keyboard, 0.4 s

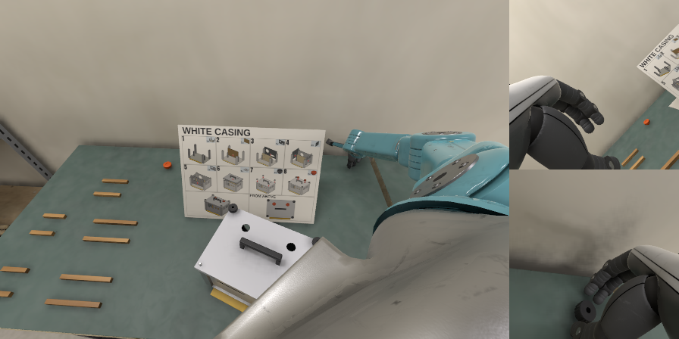R 389 646 616, 7 100 6, 71 -9 70, 34, tips 15 24 124, 23 73 125, 6 72 125. L -491 315 97, 12 87 48, -23 50 -84, 41, tips 15 -19 124, 24 -75 125, 6 -75 125. Base. Head -40 48. Camera 1514, 0 75 67, 100 0 0

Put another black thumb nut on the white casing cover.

R> x14 thumb 0 10 0 index 0 -10 0 middle 0 -9 0
